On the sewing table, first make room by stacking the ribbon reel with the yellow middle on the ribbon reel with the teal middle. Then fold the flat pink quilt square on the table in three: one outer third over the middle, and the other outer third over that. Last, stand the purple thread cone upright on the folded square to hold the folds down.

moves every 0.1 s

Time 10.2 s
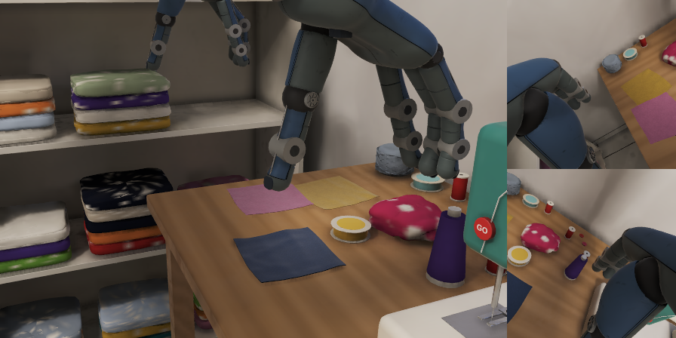C519 R531545387500600500592500538154t526483696i537667699m507668700r478668694e465378349 L475532513500600500407500462154t526517696i537333698m507332700r478331694e395368486

R499499499 L499498499
R499501499 L499500499
R499506499e504512502 L499506499e505512502
R499514499e504520501 L499514499e505520501
R499523499e504528501 L499523498e506528502
R499530499e507534503 L499529499e508533503
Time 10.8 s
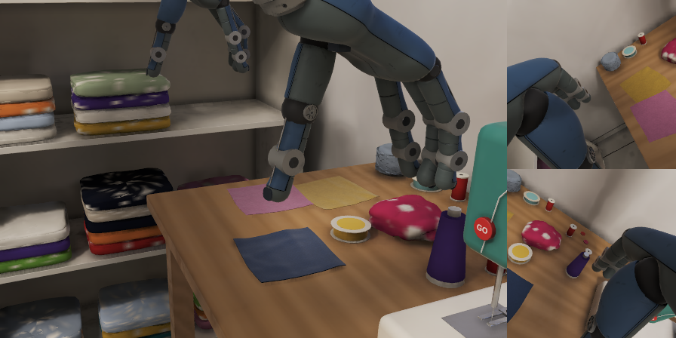C519 R530550387500600500593500538154t526483696i537667699m507668700r478668694e465382349 L475536513500600500407500462154t526517696i537333698m507332700r478331694e396373486

R500531499e507535503 L500530499e509534504
R500528499e506533502 L499528499e507533503
R500524499e504530501 L499525499e505531502
R499523498e502529501 L499523498e504529501
R499524498e503530502 L499523498e504530501
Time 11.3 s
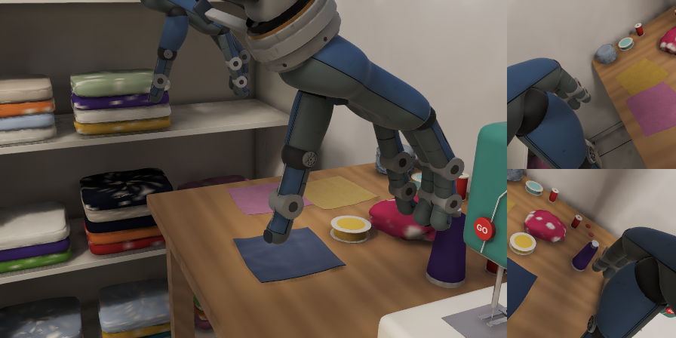C519 R531562387500600500593500538154t526483696i537667699m507668700r478668694e466395349 L475549513500600500407500462154t526517696i537333698m507332700r478331694e397385486

R499525499e503531502 L499524498e504530502
R500525499e503531502 L500524499e504530502
R499524499e503530502 L500524499e504530502
R499521499e501527501 L499521499e502528501
R499514499e499522500 L499514499e500523500
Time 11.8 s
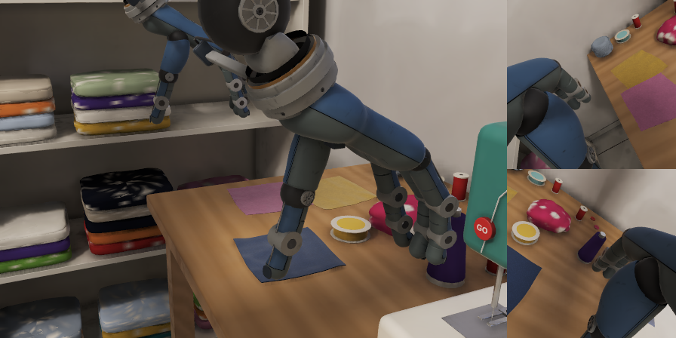C519 R530573387500600500593500538154t526483696i537667699m507668700r478668694e466406349 L475560513500600500407500462154t526517696i537333698m507332700r478331694e396396486

Re500514500 L499506499
hold
hold
hold
hold
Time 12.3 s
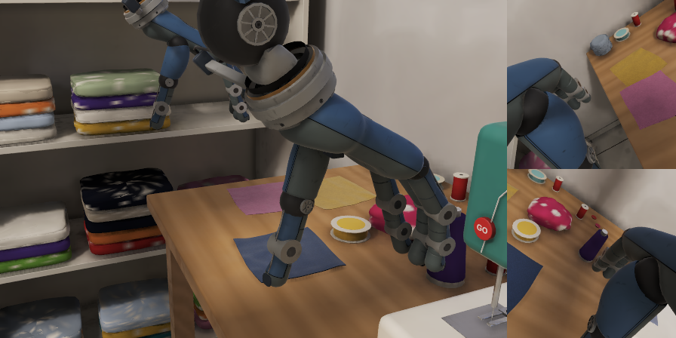C519 R530575387500600500593500538154t526483696i537667699m507668700r478668694e465408349 L475562513500600500407500462154t526517696i537333698m507332700r478331694e395398486

hold
hold
Lr500501500
Li502500500m501500500r500525502
Li503500500m502500500r500568487
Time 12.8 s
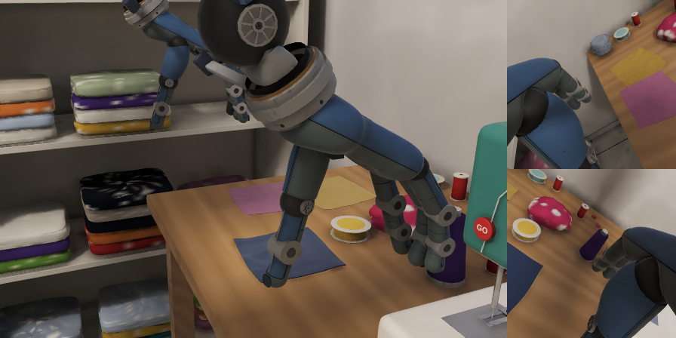C519 R530575387500600500593500538154t526483696i537667699m507668700r478668694e465408349 L475562513500600500407500462154t526517696i538333699m508332700r478350695e395398486

Li504500500m503500500r503596443
Lm503500500r504571418
Lr503528433
Lr501500474
Lr500499492
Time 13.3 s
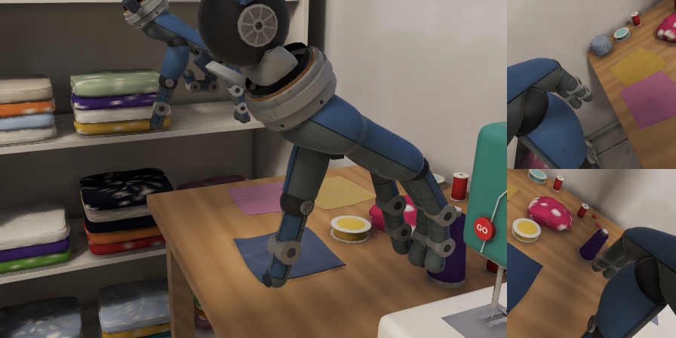C519 R530575387500600500593500538154t526483696i537667699m507668700r478668694e465408349 L475562513500600500407500462154t526518696i541333699m511332700r481435610e395398486

Lt500495502i496504501m496506500r500500497
Lt497493501i496500500m496509500
Lt495477504i497500500m497508500
Lt495464505i499498499
Lt498466503i500497499
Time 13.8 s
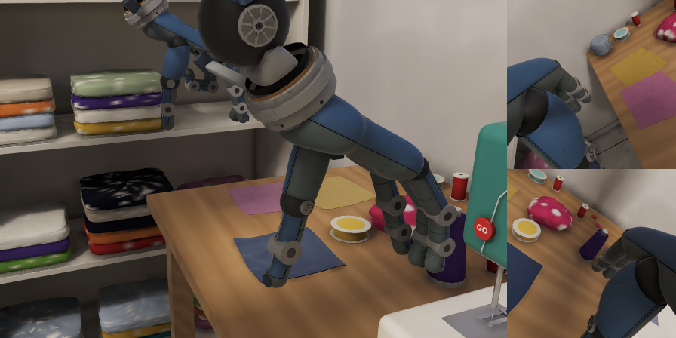C519 R530575387500600500593500538154t526483696i537667699m507668700r478668694e465408349 L475562513500600500407500462124t521487702i537334699m507341700r481435607e395398486

Lt502467501i500499499
Lt503476499i500501500
Lt503482498i500501500
Lt502489498i500505501
Lt501493499
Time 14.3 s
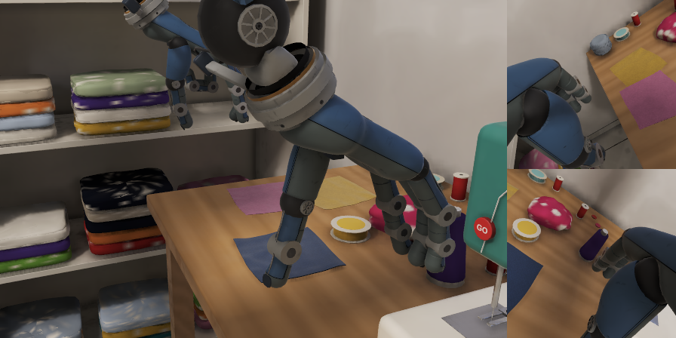C519 R530575387500600500593500538154t526483696i537667699m507668700r478668694e465408349 L475562513500600500407500462089t525454700i537337699m507342700r481435607e395398486

Lt501493499i500505501
Lt501494499i500505501
hold
Lt501497499
hold
Lt500498499
hold
L499497498
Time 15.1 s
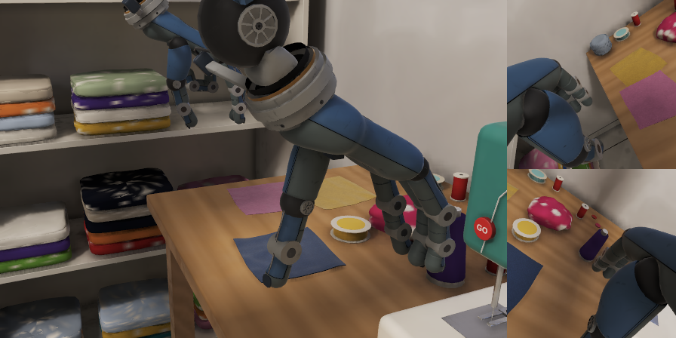C519 R530575387500600500593500538154t526483696i537667699m507668700r478668694e465408349 L475562513500600500407500462078t526445698i537342700m507342700r481435607e395398486

hold
L498497498
hold
hold
hold
L510498491500506500500
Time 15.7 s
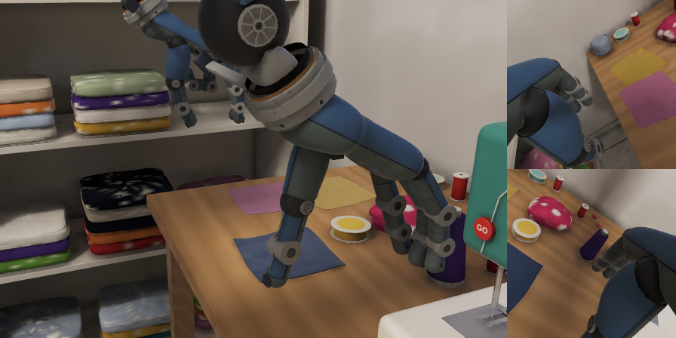C519 R530575387500600500593500538154t526483696i537667699m507668700r478668694e465408349 L474561512500600500407500462078t526445698i537342700m507342700r481435607e395398486

L520498482500512500500
L530498473500518500500
L535498468501520500500
L537498466500522500500
L538497465500522499500
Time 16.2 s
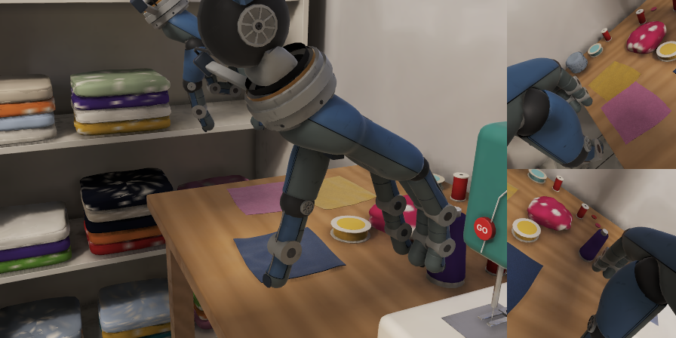C519 R531575387500600500593500538154t526483696i537667699m507668700r478668694e465408349 L486562502498600500401498485078t526445698i537342700m507342700r481435607e396402492

L538497465500523499500
L538498465499523499500
L538498465499523498500
L538498466499522498500
L537497466499522498500
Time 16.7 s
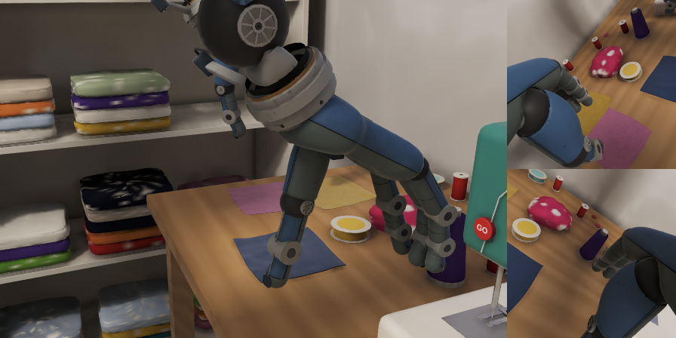C519 R530575387500600500593500538154t526483696i537667699m507668700r478668694e465408349 L502562488497600502402497519078t526445698i537342700m507342700r481435607e400413504

L536497467499522498500
L534498470498522498500
L531499473498522498500
L527501476498522498500
L525501477498522498500
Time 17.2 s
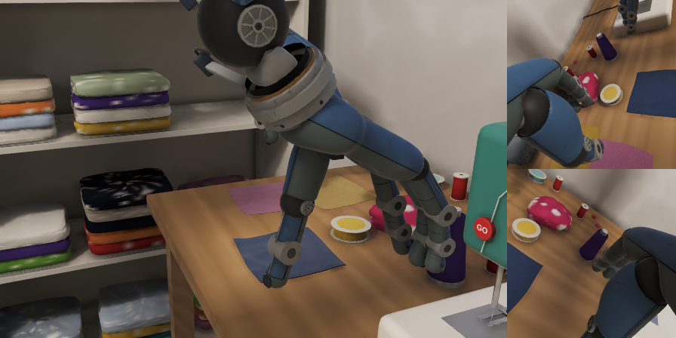C519 R531575386500600500593500538154t526483696i537667699m507668700r478668694e465408349 L517562476496600503414496551078t526445698i537342700m507342700r481435607e406432517

R499499499 L529503473498519498500
L536505468498516498500
L541509462499513498500
L542512461499512498500
L537513464499510498500
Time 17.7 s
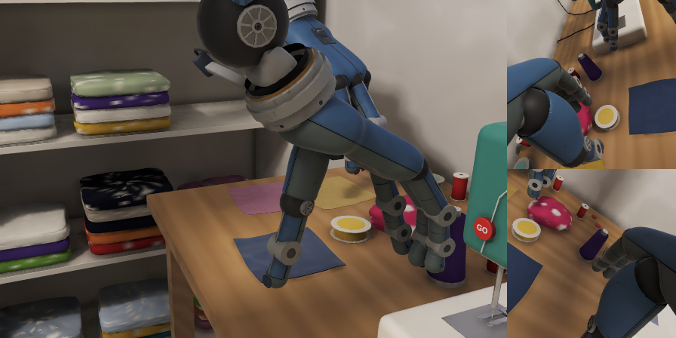C519 R531575387500600500593500538154t526483696i537667699m507668700r478668694e465408349 L532565463497600502429496571078t526445698i537342700m507342700r481435607e420451514

L529513471499509498500
L518508482
L508503491
hold
L498498499500500498500
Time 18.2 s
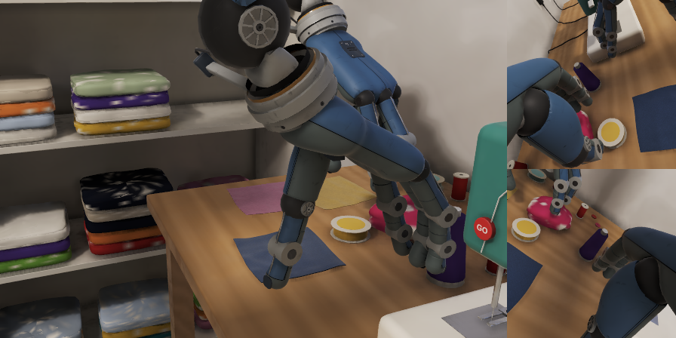C519 R531575386500600500593500538154t526483696i537667699m507668700r478668694e465408348 L541569455498600502435497576078t526445698i537342700m507342700r481435607e428460508

hold
hold
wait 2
L499498500
L499498501
hold
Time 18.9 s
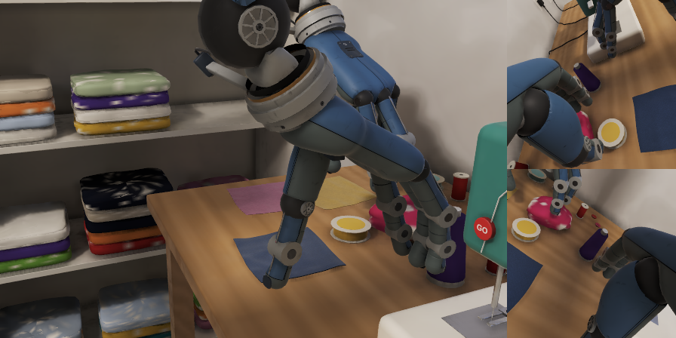C519 R531575386500600500593500538154t526483696i537667699m507668700r478668694e465408348 L540569455499600502435498576078t526445698i537342700m507342700r481435607e427459509

hold
hold
L495513495
L492528491
L490541490
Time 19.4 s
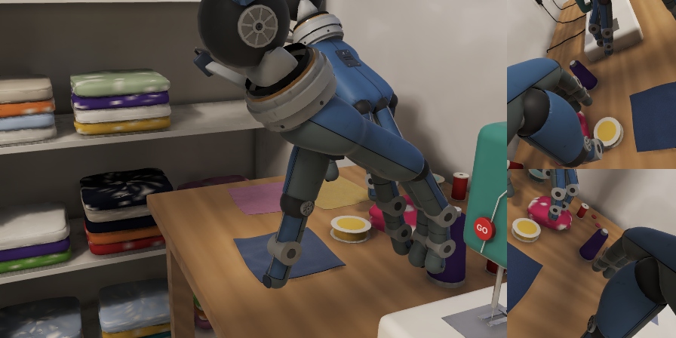C519 R530575386500600500593500538154t526483696i537667699m507668700r478668694e465408348 L539574454499600502435498576078t526445698i537342700m507342700r481435607e428461509

L491543491
L493536494
L495529496
L497521498
L499516500499500500500
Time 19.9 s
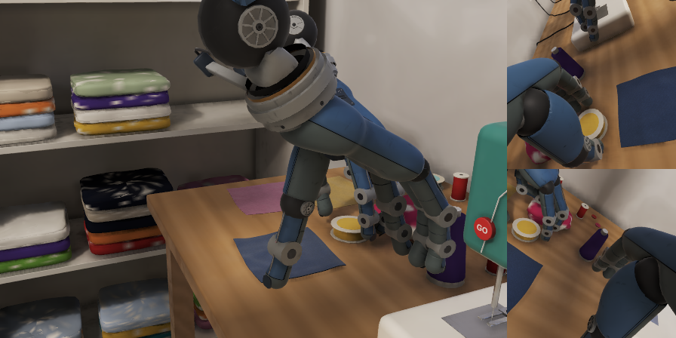C519 R531575386500600500593500538154t526483696i537667699m507668700r478668694e465408349 L537589452499600502435498576078t526445698i537342700m507342700r481435607e430468508

L499509500
L499503500
hold
hold
hold
hold
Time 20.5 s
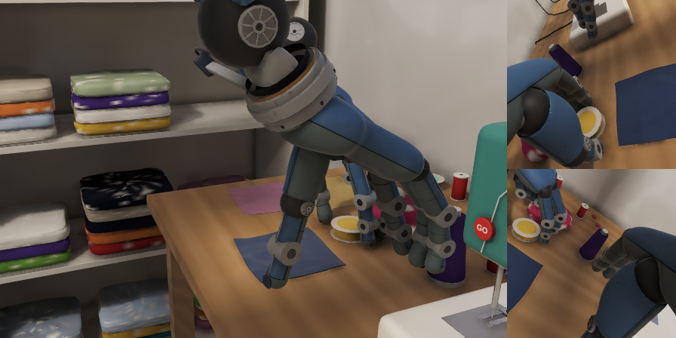C519 R530575386500600500593500538154t526483696i537667699m507668700r478668694e465408348 L537591452499600501435498576078t526445698i537342700m507342700r481435607e430471508

L499501500
L499503500
hold
hold
hold
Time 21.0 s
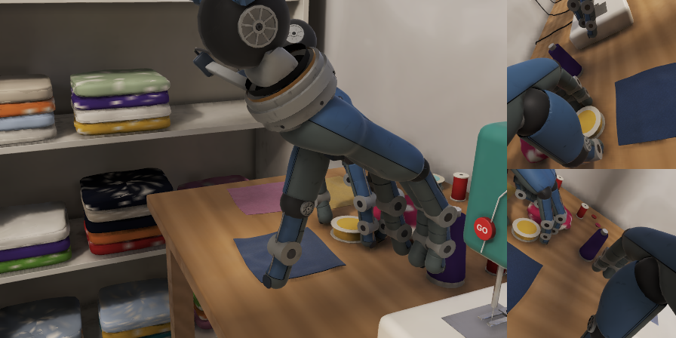C519 R530575386500600500593500538154t526483696i537667699m507668700r478668694e465408348 L538591452499600500435499576077t526445698i537342700m507342699r481435607e430472509

L498499499t500501500
Lt500505500
L498498499t499507500
L499498500501500500500t500502500
Lt501495499
Lt501493499
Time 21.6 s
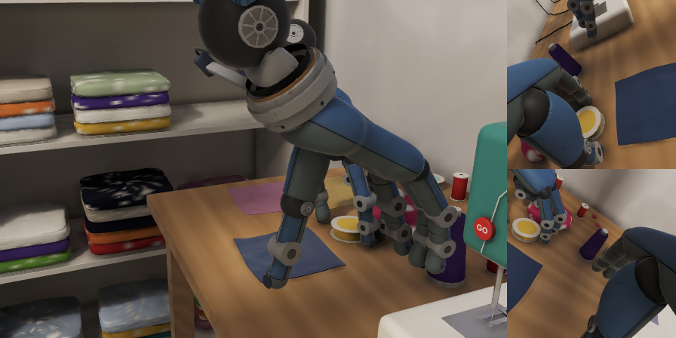C519 R531575386500600500593500538154t526483696i537667699m507668700r478668694e465408348 L537591452499600501435499576081t526449698i537342700m507342699r481435607e430471509

hold
Lt500497499
Lt501486497
hold
Lt502486497
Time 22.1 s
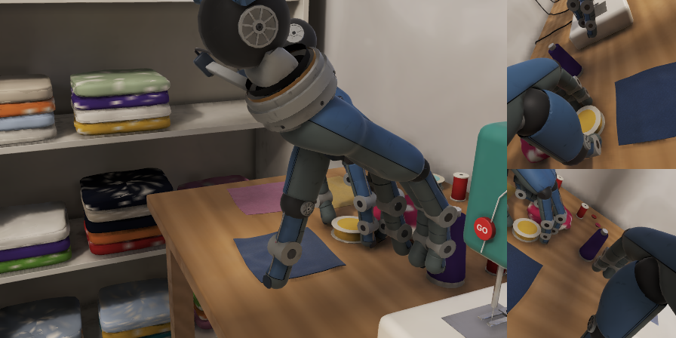C519 R531575386500600500593500538154t526483696i537667699m507668700r478668694e465408348 L538591452499600501435499576066t528434695i537342700m507342699r481435607e430471508

Lt503487496
Lt503487496i499500500
Lt502487496
Lt502487495i499502500
Lt501487495
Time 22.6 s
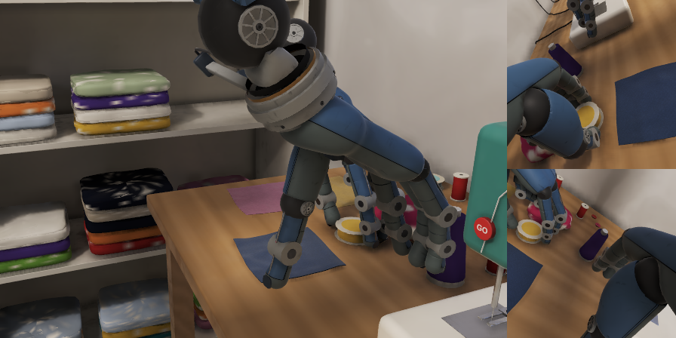C519 R531575386500600500593500538154t526483696i537667699m507668700r478668694e465408348 L538591452499600501435499576060t530424693i537337699m507339699r481435607e430471508

Lt500486495i499506501
Li500508502m500502500
hold
hold
hold
hold
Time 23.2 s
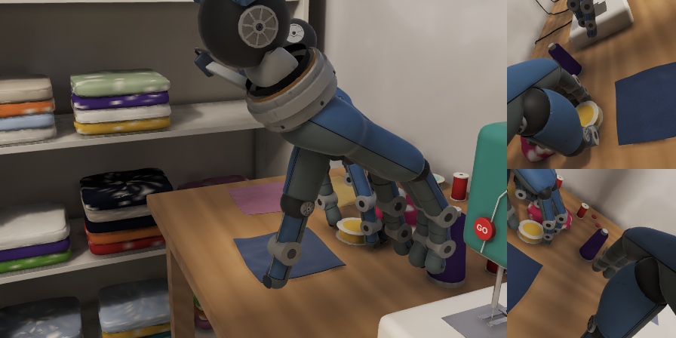C519 R531575386500600500593500538154t526483696i537667699m507668700r478668694e465408348 L538591452499600501435498576060t529422693i537336698m506337699r481435607e430471508

L498485499
L499470500e499493500
L502451503
L505442508500499500500
L510448515500495500500
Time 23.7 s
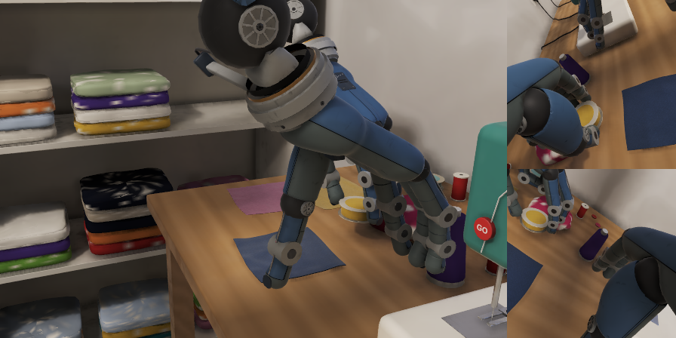C519 R530575386500600500593500538154t526483696i537667699m507668700r478668694e465408348 L538579453500600501435499576060t529422693i537336698m507337699r481435607e428464509

L514460520500490501500
L517476523500484500500
L518486524500480500500
L520492526500477499500
L522495529500476499500
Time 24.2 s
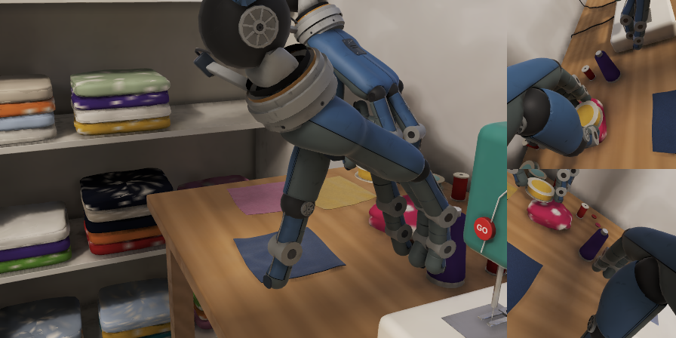C519 R531575386500600500593500538154t526483696i537667699m507668700r478668694e465408348 L546568463499600501420499560060t529421693i537336698m506337699r481435607e427454507

L525496532500476499500
L526497535500476498500
L527497535501476498500
L526498536501476498500
L526498535502476498500
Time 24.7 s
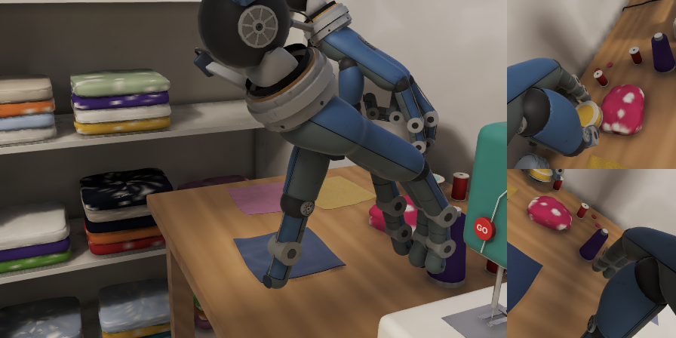C519 R531575386500600500593500538154t526483696i537667699m507668700r478668694e465408349 L557568477499600499404499528060t529421693i537336698m506337699r481435607e430450499

L527498535502476498500
L527498535502476498500
L527498535502476498500
L527498535502476498500
L527497534502476498500
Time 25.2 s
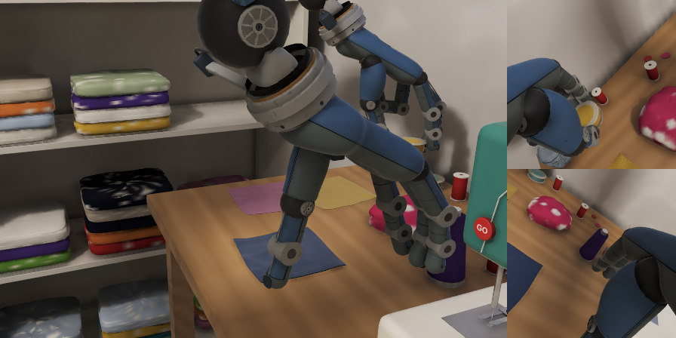C519 R531575386500600500593500538154t526483696i537667699m507668700r478668694e465408349 L569568492500600498400499493060t529421693i537336698m506337699r481435607e437452487

L525497532502477498500
L523497529502480498500
L515497519503486498500
L507498509503493498500
hold
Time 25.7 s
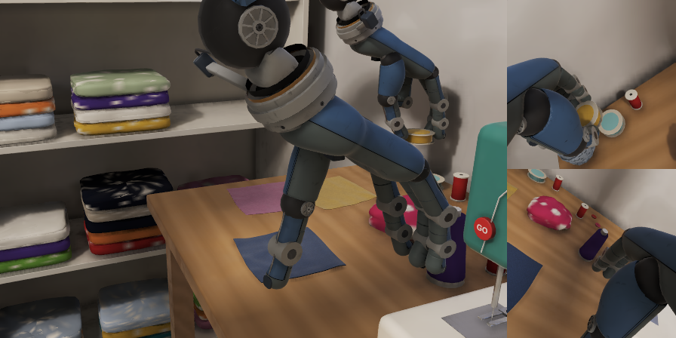C519 R531575386500600500593500538154t526483696i537667699m507668700r478668694e465408349 L577568503500600499406500467060t529421693i537336698m506337699r481435607e444461478

hold
hold
hold
L505512494
L512525489
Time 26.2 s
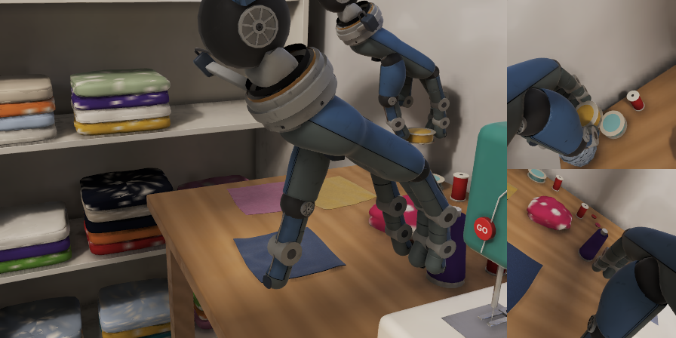C519 R530575386500600500593500538154t526483696i537667699m507668700r478668694e465408348 L578568503501600501406502467060t529421693i537336698m506337699r481435607e444461476

L515536486
L512538487501500499500
L507532491
L502525494
L499518496
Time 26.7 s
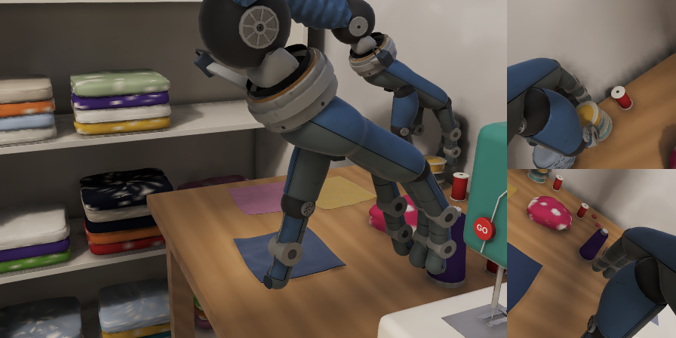C519 R531575386500600500593500538154t526483696i537667699m507668700r478668694e465408349 L584583499501600501406501467060t529421693i537336698m506337699r481435607e448482472

L497514497
L496508499
hold
hold
L494499499
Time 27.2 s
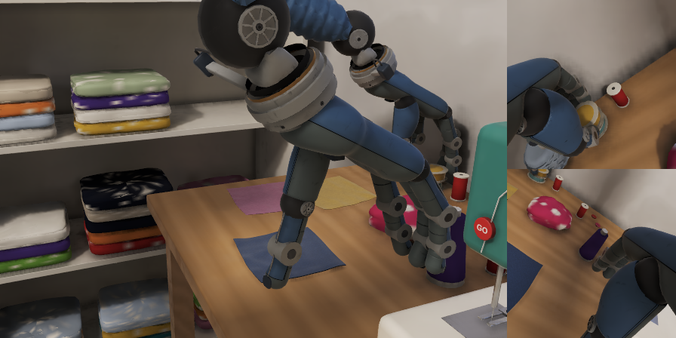C519 R531575386500600500593500538154t526483696i537667699m507668700r478668694e465408348 L585587499502600501406502467060t529421693i537336698m506337699r481435607e448487472

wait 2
L494499498t497518506i501492498m500492499
Lt499518506
Lt501518506i501492498m500492499
Lt500511502i500498499
Lt498506501i500502501m500499501
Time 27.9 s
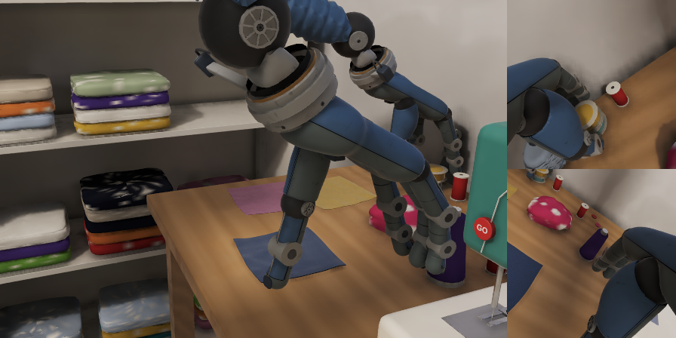C519 R531575386500600500593500538154t526483696i537667699m507668700r478668694e465408348 L585588499502600501406502467088t529441699i538327696m506328698r481435607e448487472

Lt497506500i499503501
Lt498506500i499503501m501499501
Lt498507500i500503501
Lt499505500i500503501
Lt500502499i500503501
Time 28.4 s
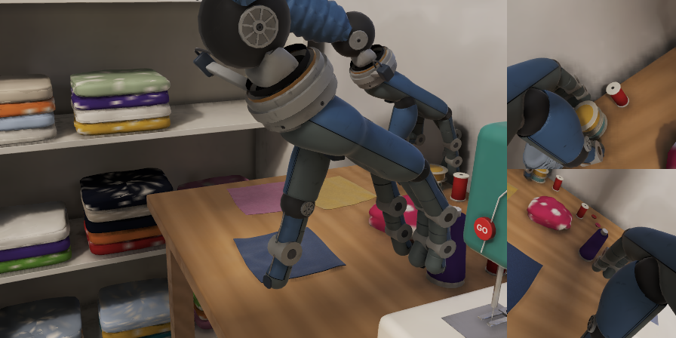C519 R531575386500600500593500538154t526483696i537667699m507668700r478668694e465408348 L585587499502600501406502467096t526451699i537332698m507327699r481435607e448487472

Lt500499499i500503501
Lt500497499i500503501
Lt501496499
Li500503501
Lt501497499i500503501
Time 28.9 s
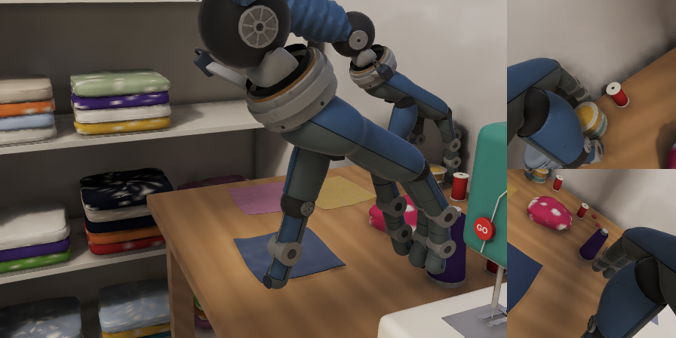C519 R531575386500600500593500538154t526483696i537667699m507668700r478668694e465408348 L585587499502600501406502467090t526447698i537336699m507327699r481435607e448487472

Lt500497499i500503501
L494497499i500503501
L494488499t500498499
L493477498t501498499
L491464498t501498499i500499500
L486456497i500497499
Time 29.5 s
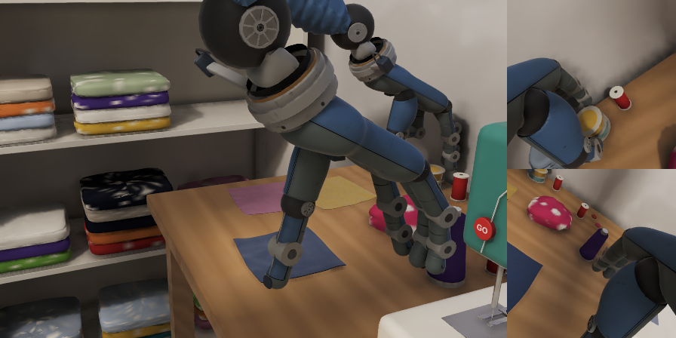C519 R531575386500600500593500538154t526483696i537667699m507668700r478668694e465408348 L584582499502600501406503467085t527443696i537339700m507327699r481435607e448480472

L479456497t500499500i500495499e493454507
L471461496
L469470496i500496499
L477482497i500495498
hold
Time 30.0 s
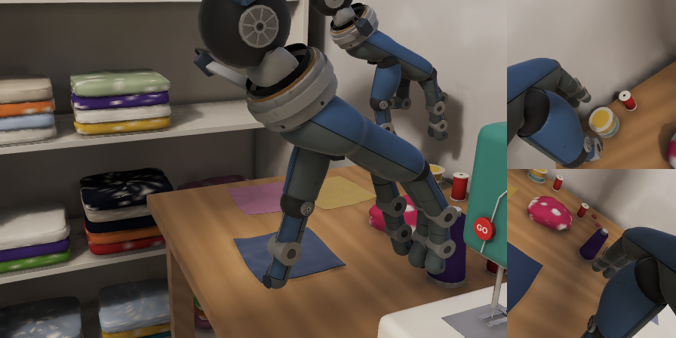C519 R530575386500600500593500538154t526483696i537667699m507668700r478668694e465408348 L575567498504600502406504467087t527442696i537332698m507327699r481435607e442453473

Li500496499
Li500500501
Li500499500
hold
Li500496499
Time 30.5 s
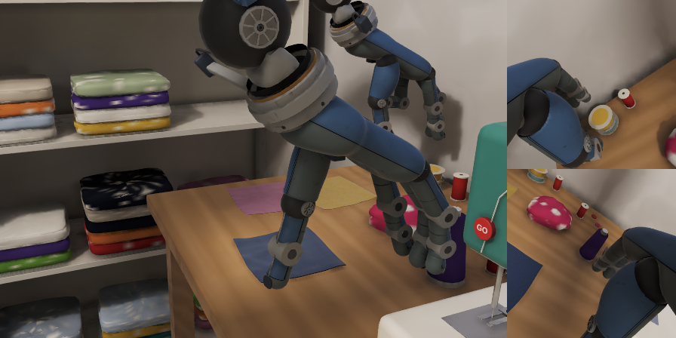C519 R531575386500600500593500538154t526483696i537667699m507668700r478668694e465408348 L574568498502600501406502467088t527442696i537331698m507327699r481435607e442453473

L497498499i500497499
L497498498
hold
hold
hold
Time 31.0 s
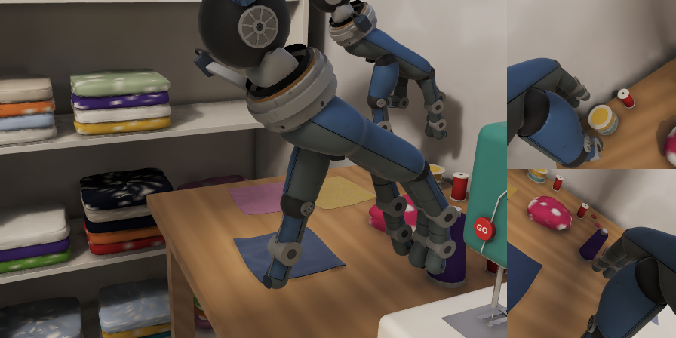C519 R531575386500600500593500538154t526483696i537667699m507668700r478668694e465408348 L574567497502600501406502467089t527442696i537328697m507327699r481435607e442452473

hold
Lt500505501i499500500m500506501
Lt499525505i496502500m499538497
Lt499547506i492504501m501582471
Lt500558501i491504501m503588433
Lt501544496m503553432
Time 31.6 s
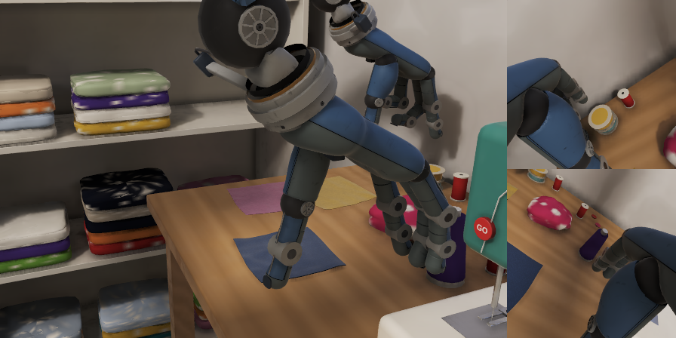C519 R531575386500600500593500538154t526483696i537667699m507668700r478668694e465408348 L574567497502600501406502467095t526498701i528332697m509422649r481435607e442452473

Lt500529494m502518460
hold
Lm501502493
hold
Lm500500496
